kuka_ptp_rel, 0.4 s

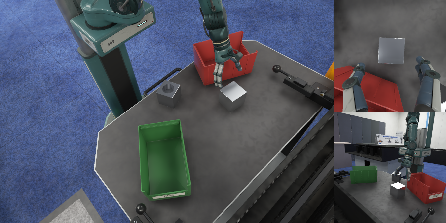R joints -23 -13 46 115 91 -14 36, 519 227 133, 39 -2 -92, -5 -100 0, 103, tips 0 -59 122, 10 58 124, -10 59 123. Torso joints 787. Camera 887 -307 836, -49 30 -82, 66 75 -11

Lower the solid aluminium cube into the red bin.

PTP_REL {A1 -0.49, A2 1.10, A3 4.51, A4 -3.86, A5 0.98, A6 -0.67, A7 1.63}
GRIP(104.9)
